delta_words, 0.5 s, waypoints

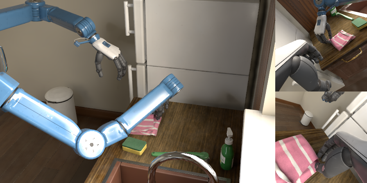R 55 974 1384, -1 100 5, -30 -6 95, 16, tips 22 48 176, 30 86 178, 5 85 178, -18 84 173, -40 87 155. L -178 831 1552, -1 100 0, -95 0 31, 80, tips 21 -16 176, 29 -117 178, 6 -117 178, -17 -118 173, -39 -120 155. Camera 1001, -2 52 86, 100 4 0

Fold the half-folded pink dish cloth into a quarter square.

R up 24 tipaway 0 open 4t499497501i500501500m500502500r500504500l501504500 L right 0 open 1t499500500i500500500m500500500r500501500
